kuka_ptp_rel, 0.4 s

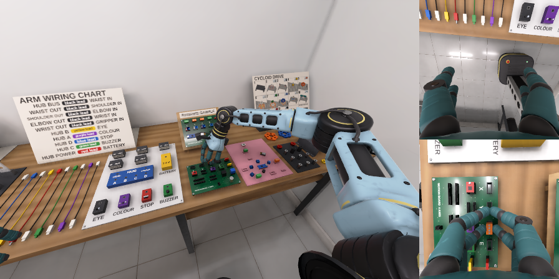R joints 99 47 -108 88 -65 66 -141, 526 -166 845, 0 37 -93, 100 -7 -3, 0, tips 19 -5 130, 19 8 130, -19 13 131, -19 -12 131. L joints 101 90 -74 125 -74 112 -52, 333 359 991, 0 0 -100, 0 -100 0, 112, tips 19 66 131, 19 -66 131, -19 -66 131, -19 66 131. Torso joints 591. Base. Camera 133 -30 1302, 72 -27 -63, -35 -94 0

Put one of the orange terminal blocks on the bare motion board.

R: PTP_REL {A1 -0.06, A2 0.00, A3 0.01, A4 -0.04, A5 -0.02, A6 -0.02, A7 -0.05}
R: GRIP(3.4)
R: SET_thumb({thumb_x 0.0, thumb_y -8.5, thumb_z 1.2})
R: SET_index({index_x 0.0, index_y 8.4, index_z 2.3})
R: SET_middle({middle_x 0.0, middle_y 5.3, middle_z 1.6})
R: SET_ring({ring_x 0.0, ring_y -5.9, ring_z 1.8})
